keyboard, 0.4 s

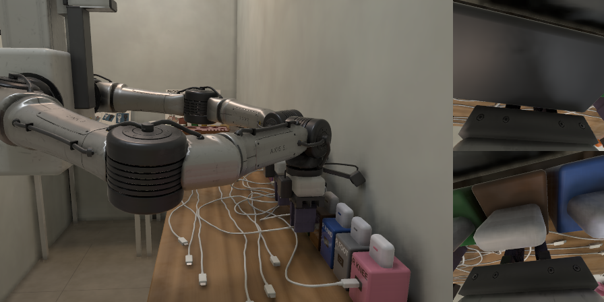R 152 284 663, 1 100 1, 8 1 -100, 20. L 141 285 813, 5 100 1, 8 1 -100, 21. Base. Camera 333, 0 21 98, 100 -1 0

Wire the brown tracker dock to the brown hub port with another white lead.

R> a2 r17 j1 z20 L> a3 r19 w2 z19
